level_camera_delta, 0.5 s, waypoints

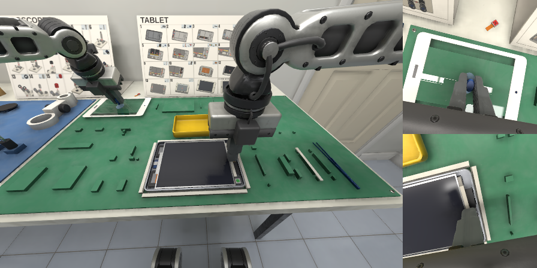R 69 234 195, 0 100 1, 100 0 4, 0. L -300 225 442, -2 90 43, 100 0 5, 11. Base. Head 0 41. Camera 259, 0 66 75, 100 0 0

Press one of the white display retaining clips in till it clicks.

R500505501500500500500 L500503500499500500489 B500500500
